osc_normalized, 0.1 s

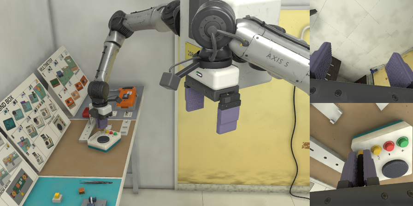R 308 -455 67, 0 0 -100, -42 91 0, 11. L 367 441 531, 0 0 -100, 0 -100 0, 94. Base. Camera 737 947 847, -40 -81 -42, -89 46 -2

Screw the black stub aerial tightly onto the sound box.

[0.000, 0.000, 0.000, -0.002, 0.000, -0.041, 1.00, 0.000, 0.000, 0.000, 0.000, 0.000, 0.000, -1.00, 0.000, 0.000, 0.000]
